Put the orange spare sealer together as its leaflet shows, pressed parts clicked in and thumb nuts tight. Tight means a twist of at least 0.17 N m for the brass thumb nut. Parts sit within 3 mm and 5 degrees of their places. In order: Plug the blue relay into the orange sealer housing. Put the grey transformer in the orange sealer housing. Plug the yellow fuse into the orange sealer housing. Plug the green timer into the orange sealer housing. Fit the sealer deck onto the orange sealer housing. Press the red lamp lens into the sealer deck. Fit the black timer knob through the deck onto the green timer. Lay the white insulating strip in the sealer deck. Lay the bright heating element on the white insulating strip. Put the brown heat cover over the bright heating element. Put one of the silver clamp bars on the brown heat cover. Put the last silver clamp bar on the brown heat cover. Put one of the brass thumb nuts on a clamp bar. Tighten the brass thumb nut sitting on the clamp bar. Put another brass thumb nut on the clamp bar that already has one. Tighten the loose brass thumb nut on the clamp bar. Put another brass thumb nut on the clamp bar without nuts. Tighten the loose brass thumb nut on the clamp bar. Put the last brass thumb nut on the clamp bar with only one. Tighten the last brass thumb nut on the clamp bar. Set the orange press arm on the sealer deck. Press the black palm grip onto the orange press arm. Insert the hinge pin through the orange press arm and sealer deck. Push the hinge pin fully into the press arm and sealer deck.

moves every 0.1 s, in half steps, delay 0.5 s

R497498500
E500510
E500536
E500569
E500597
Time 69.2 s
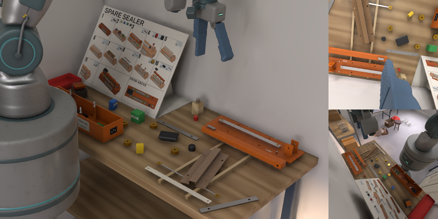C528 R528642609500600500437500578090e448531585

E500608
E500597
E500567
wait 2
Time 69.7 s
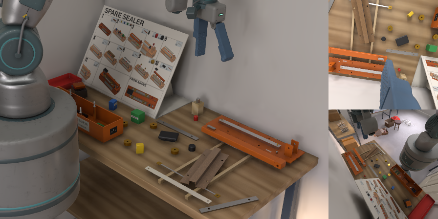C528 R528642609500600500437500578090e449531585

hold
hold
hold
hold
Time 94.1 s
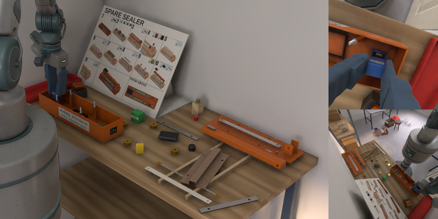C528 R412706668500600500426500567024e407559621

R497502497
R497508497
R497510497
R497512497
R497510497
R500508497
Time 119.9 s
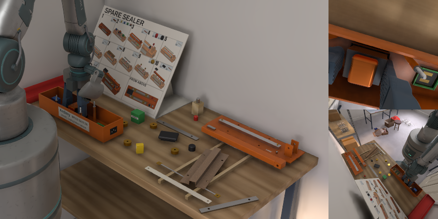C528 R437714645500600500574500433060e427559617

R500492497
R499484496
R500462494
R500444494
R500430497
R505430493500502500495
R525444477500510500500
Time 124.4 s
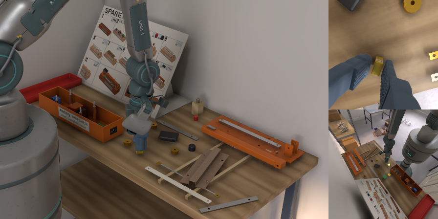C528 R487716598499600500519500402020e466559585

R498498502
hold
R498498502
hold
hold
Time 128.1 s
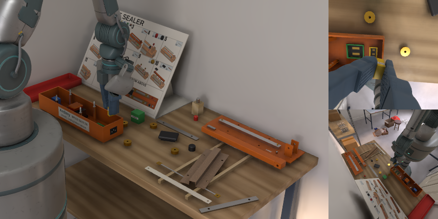C528 R465696618500600500556500417012e442544588

R481498521 B500485500
R482498519 B500486500
R483498518 B500487499
R484498516 B500488500
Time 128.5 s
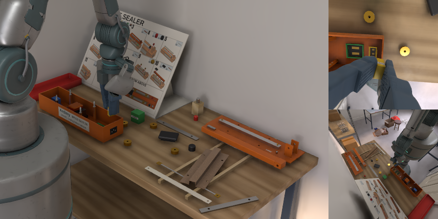C528 R465695618500600500556500417012e444544585

R487496513 B500490500
R489496509 B500492500
R493498507 B500494500
R495498504
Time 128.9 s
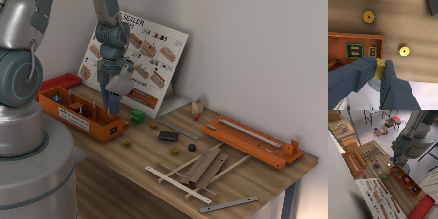C528 R465696618500600500556500417012e445545583

hold
hold
R499498497
hold
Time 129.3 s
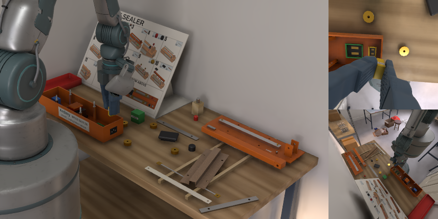C528 R466696618500600500556500417012e446545581

hold
hold
R496502502500494500500
R494506505500486500500
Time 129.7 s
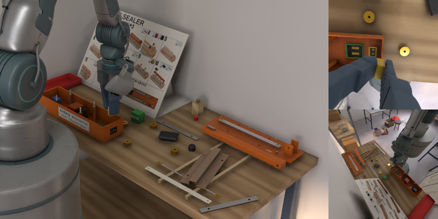C528 R465696618500600500556500417012e446545581

R490512510500480500500
R488516513500476500500
R487522513500476500500
R489524509503480500500
R494520503503488500500
R497512500
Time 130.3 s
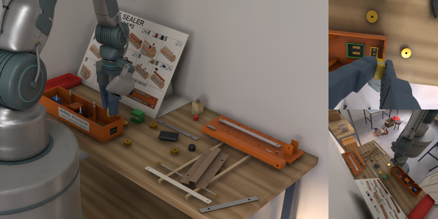C528 R464697619500600500563500422012e446547583

R499504499
hold
hold
hold
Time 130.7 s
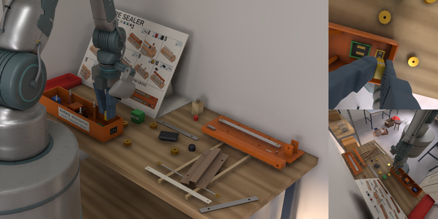C528 R462702622500600500573500432012e446550587

R500498497
R502498496
R502498493
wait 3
R500500500
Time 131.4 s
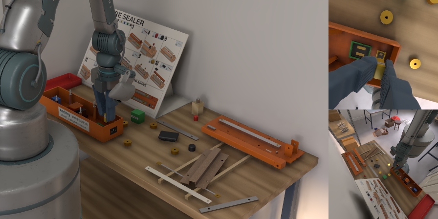C528 R462703622500600500573500432012e446551588

R499502501
R499510501
R499514501
R499518499
R500522497
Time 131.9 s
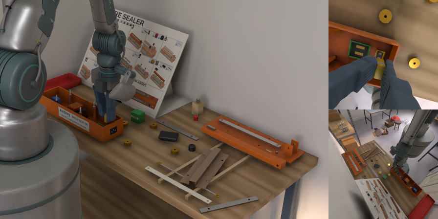C528 R462703621500600500573500432012e446551588

R502524496
R504522496
R503516494
R502512493
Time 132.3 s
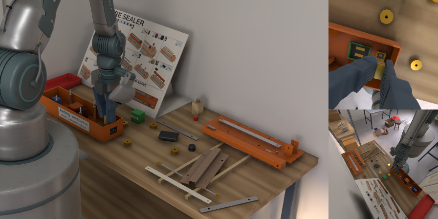C528 R462705622500600500573500432012e447553590

R503508494
hold
hold
R503500494
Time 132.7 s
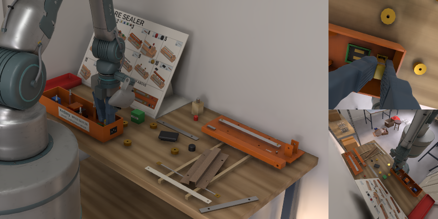C528 R462710623500600500573500432012e448556593

hold
R503500494499500499500
R503500494497500497500
R503500494496500496500
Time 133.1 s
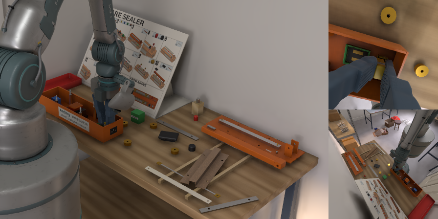C528 R462711623500600500574500432012e448557593

R500500494495500494500
R500498494493500493500
R500498494493500493500
R500496494494500494500
hold
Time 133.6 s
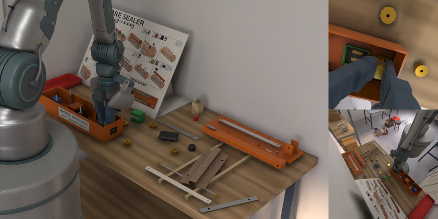C528 R462711622502600499574498432012e447557594

R499496496499500499500
hold
hold
hold
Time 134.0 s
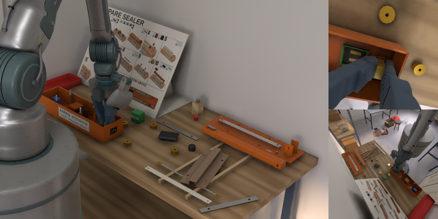C528 R462712622507600494573491433012e445558596

R500498497
R500500497
R500502497
R500504497
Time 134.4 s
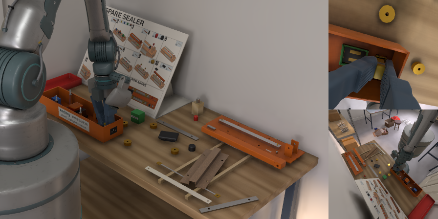C528 R462712622508599493573490433012e444558596

R500504497
R500504497
R501504499
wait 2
R501502499
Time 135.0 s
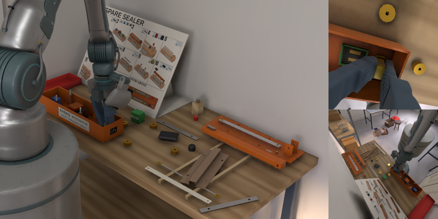C528 R462712622508599493573490433011e445559596

hold
hold
R500502497
R500504497
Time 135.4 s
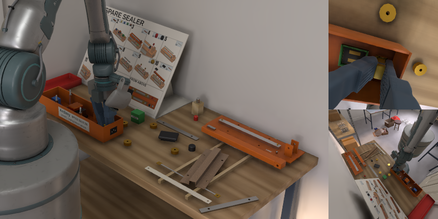C528 R462713622507599493573490433011e445559597

R500508497
R500510497
R500510497
R500510497
R500510497
R500514497
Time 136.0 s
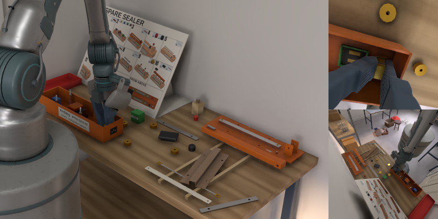C528 R462713622508599493573490433011e445560597

hold
R500516497
hold
hold
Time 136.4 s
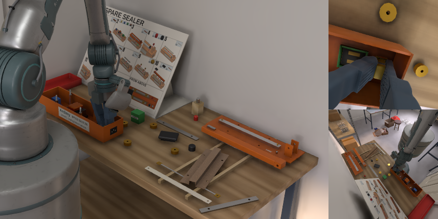C528 R462714622507599493573490433011e445560597

R500514497
R500512497
R500508497
R500504497
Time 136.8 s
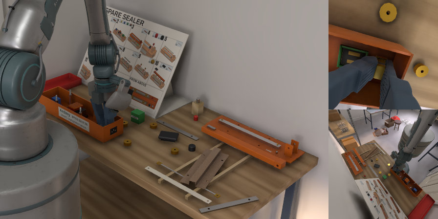C528 R462714622507600493573490433011e445560598

R500500497
R500496497
R500494497
R500492497
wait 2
R500490497
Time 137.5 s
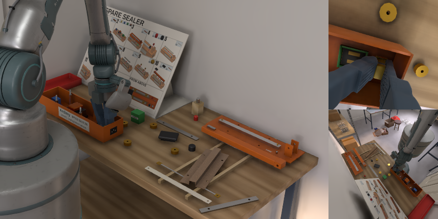C528 R462714622507599493573490433011e445560597

R500488497
hold
hold
hold
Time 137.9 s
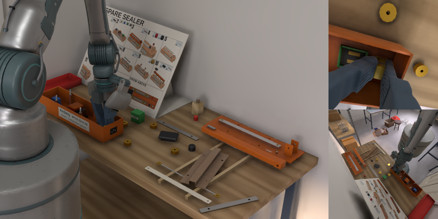C528 R462714622508599493573490433011e445560597

hold
R501492496
R501488496
R501488496
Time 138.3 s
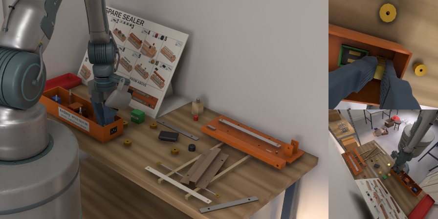C528 R462713622508599493573490433011e445559597

hold
hold
hold
R501504496
R501508496
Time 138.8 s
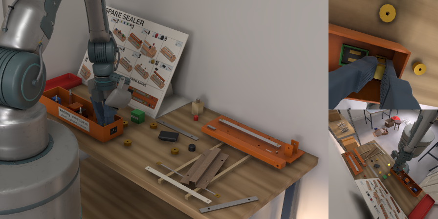C528 R462712622507599493574490433011e445558596

hold
R501504496
hold
hold
R501502496
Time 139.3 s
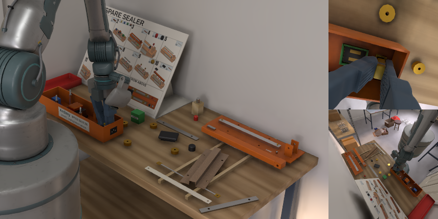C528 R462712622508599493573490433011e445558596

R501504496
hold
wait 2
R501504496
R501506496
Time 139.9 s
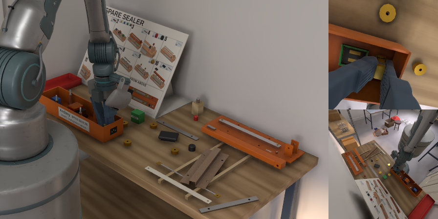C528 R462713622507600493574490433011e445559596

hold
hold
hold
R501506496
hold
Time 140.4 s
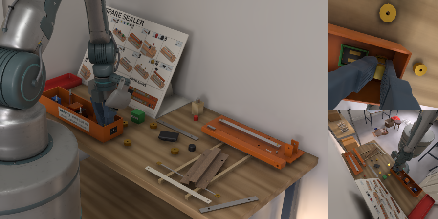C528 R462713622507600493574490433011e445559597

R501506496
hold
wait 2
R501506496
R501508496
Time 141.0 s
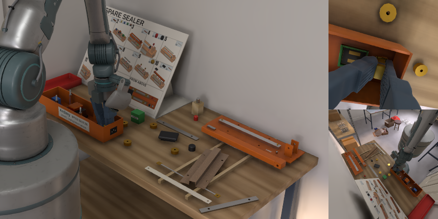C528 R462714622507599493573490433011e445560597

R501508496
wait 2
R501508496
R501512496
hold
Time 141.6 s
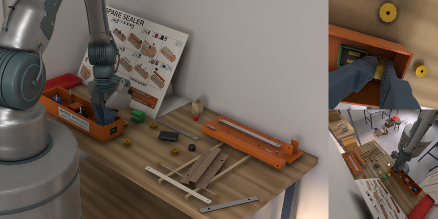C528 R462714622507599493573490433011e445560597

hold
R501504496
R501500496499500499514
R501498496499500499508
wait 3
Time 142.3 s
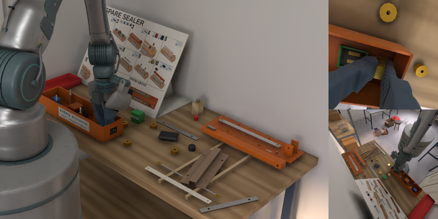C528 R462714622507600493574490433011e445560597

hold
hold
hold
R501494496
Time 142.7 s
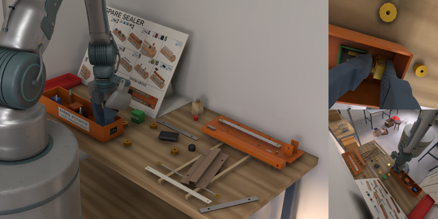C528 R462714622507599493573490433019e445560597

R501492496
R501486496
R501482496500500500504
R500474497501500501500
R500468497504500504500
R499458501507500507500
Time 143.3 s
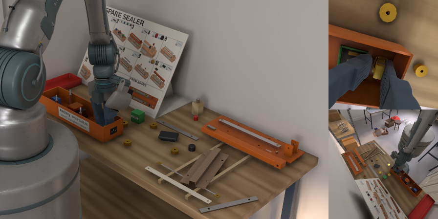C528 R462714622507599493573490433019e445560597

R497454503510502510500
R497462500508512509500
R497476497506524506500
R497488497503530503500
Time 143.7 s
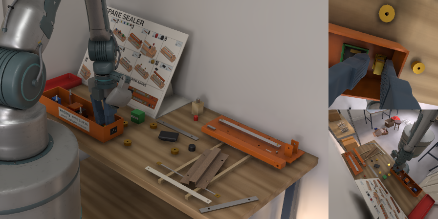C528 R462709622506600494574491433023e445556594

R497492494501534501500
R498494493502536501500
R500496493500536500500
R502498494500536500500
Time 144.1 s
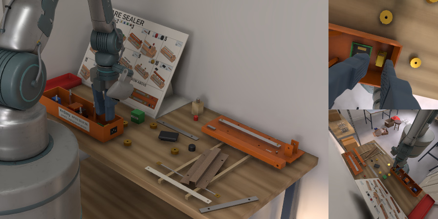C528 R462702622501600499568499427023e445550588

R500496496500534500500
R498496495500534500500
R498496495500536500500
R499498496500536500500
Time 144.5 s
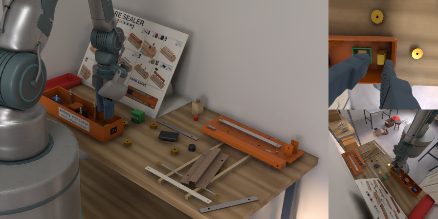C528 R461701622500600500550500414023e445550587

R499498496500536500504
R499498494500534500500
R497498494500534500500
R498498496500534500497
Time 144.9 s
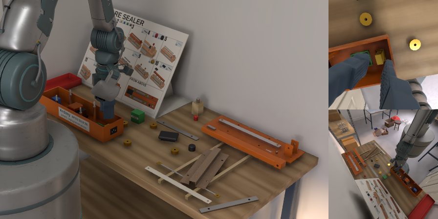C528 R461701621500600500527500404023e445549587

R496500498500536500500
R496500496502536500500
R495500497502534500500
R497498497500534500500
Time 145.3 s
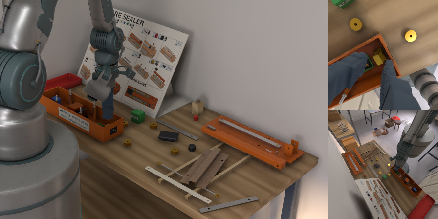C528 R461701621500600500499500400027e445549587

R497500497500536500500
R497500497500536500500
R496502495500534500500
R496500496500534500500
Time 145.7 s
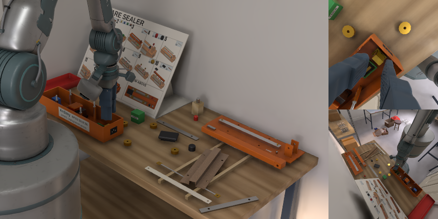C528 R460702621500600501473501404024e445549587

R496500498500534500500
R496500498501528502500
R498500497501520502500
R499498496500510500500
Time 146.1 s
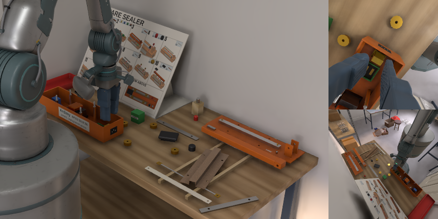C528 R460702620500600500450500414024e444550587

hold
hold
hold
R497500500
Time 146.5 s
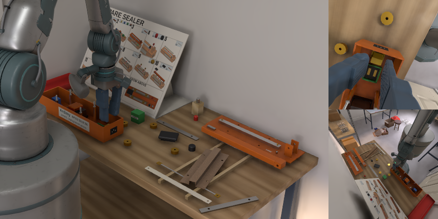C528 R459703620500600500434500425024e444550588

R496502501
R497508503
R499514501
R499518499
R497518497
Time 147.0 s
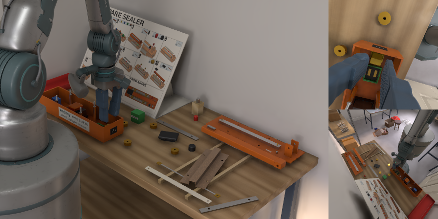C528 R459703620500600500432500426024e444550588

R499518499
R500520497
R501518499
R500512497
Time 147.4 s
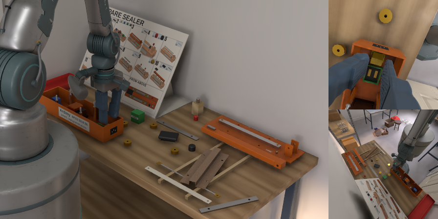C528 R458705621500600500432500426024e444552589

R499508499
R499506499
R499506499
R500506497
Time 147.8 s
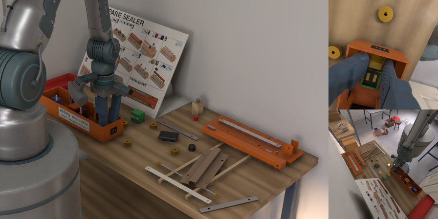C528 R458710621500600500432500426024e446556593

R500504497
R500502497
hold
hold
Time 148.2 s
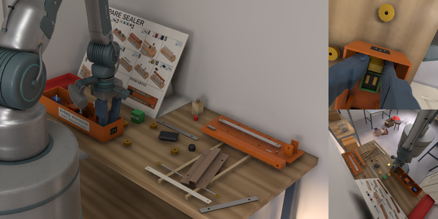C528 R458712621500600500432500426024e446557594

hold
R501498499500500500495
R503498500
hold
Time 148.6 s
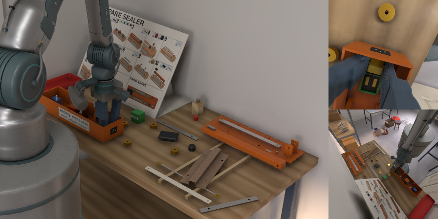C528 R458713621500600500432500426024e447558595

R500498497500500500505
hold
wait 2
R502496496
R503496494
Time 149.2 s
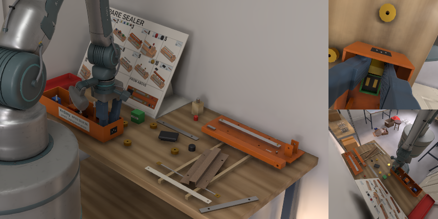C528 R459713621500600500432500426021e447558595

hold
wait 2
R502498496501500499490
hold
hold
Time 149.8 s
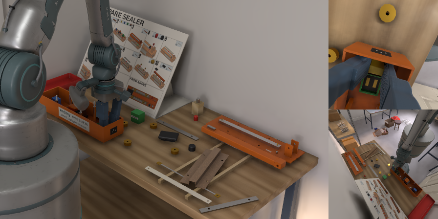C528 R459713621500600500432500426021e447558595

hold
hold
hold
hold
